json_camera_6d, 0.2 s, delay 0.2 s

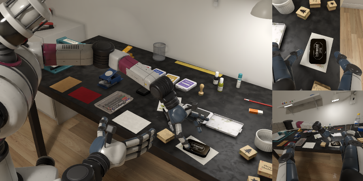R -28 114 816, 41 -41 81, 90 30 -30, 126, tips 0 -75 145, 23 74 147, 0 74 147, -23 74 147. L 226 181 1122, 55 83 11, -57 47 -68, 88, tips 0 58 145, 23 -102 130, 0 -48 147, -23 -102 130. Camera 795, 0 -85 -52
{"right": {"position": [-0.028, 0.114, 0.816], "rotation": [0.124, -0.858, -0.498, 0.904, 0.304, -0.300], "gripper": 0.126, "thumb": [0.000, -0.075, 0.145], "index": [0.023, 0.074, 0.147], "middle": [0.000, 0.074, 0.147], "ring": [-0.023, 0.074, 0.147]}, "left": {"position": [0.226, 0.181, 1.122], "rotation": [0.617, -0.309, -0.724, -0.566, 0.466, -0.680], "gripper": 0.088, "thumb": [0.000, 0.058, 0.145], "index": [0.023, -0.102, 0.130], "middle": [0.000, -0.048, 0.147], "ring": [-0.023, -0.102, 0.130]}}

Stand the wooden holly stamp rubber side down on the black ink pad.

{"right": {"position": [-0.028, 0.114, 0.816], "rotation": [0.124, -0.859, -0.497, 0.904, 0.305, -0.300], "gripper": 0.126, "thumb": [0.000, -0.075, 0.145], "index": [0.023, 0.074, 0.147], "middle": [0.000, 0.074, 0.147], "ring": [-0.023, 0.074, 0.147]}, "left": {"position": [0.158, 0.146, 1.149], "rotation": [0.475, -0.322, -0.819, -0.707, 0.414, -0.573], "gripper": 0.080, "thumb": [0.000, 0.050, 0.145], "index": [0.023, -0.103, 0.129], "middle": [0.000, -0.047, 0.147], "ring": [-0.023, -0.102, 0.129]}}
